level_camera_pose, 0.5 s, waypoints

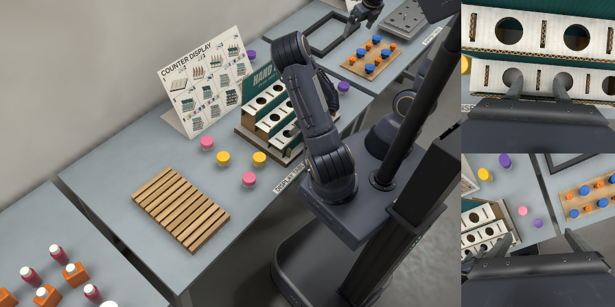R 489 868 1315, -10 98 16, 85 0 52, 110. L 256 1101 1016, -31 91 29, 69 0 72, 58. Base. Camera 1183, 0 78 63, 100 0 0
R622717579490598516585500552110 L564775504469591529569500572058 B500500500

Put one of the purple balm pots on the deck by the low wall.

R623744577495600507567498574071 L564766502469591529569501572088
